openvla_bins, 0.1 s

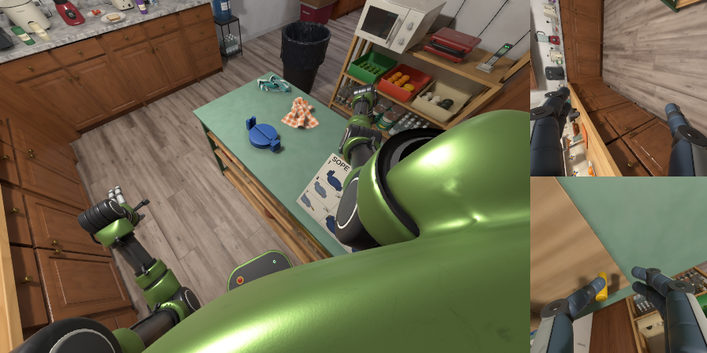R 496 -224 946, 21 32 92, -30 -88 37, 36, tips 0 -27 145, 12 26 147, -12 26 147. L -544 110 708, -53 -26 81, 37 79 49, 126, tips 0 75 145, 12 -74 147, -12 -74 147. Base. Camera 818, 0 -49 -87

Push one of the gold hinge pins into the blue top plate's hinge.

143 135 120 126 123 123 73 128 128 128 128 128 128 128 128 128 128 128 128 128 128 128 255 128 128 128 128 128 128 128 128 128 128 128 128
